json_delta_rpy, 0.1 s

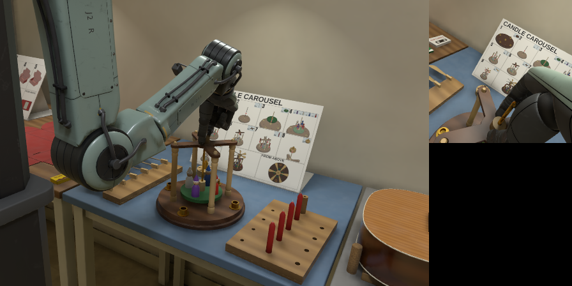R 527 36 219, -2 23 -97, 99 15 1, 10, tips 20 36 148, 21 77 150, 8 54 76, -13 52 67. Base. Camera -276 -415 527, 83 44 -34, 49 -87 7

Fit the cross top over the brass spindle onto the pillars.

{"arm": {"grip": 0.13, "thumb": {"thumb_x": 0.1, "thumb_y": -4.0, "thumb_z": 0.0}, "index": {"index_x": -1.0, "index_y": 4.3, "index_z": 0.0}, "ring": {"ring_x": 0.0, "ring_y": -0.1, "ring_z": 1.0}}}
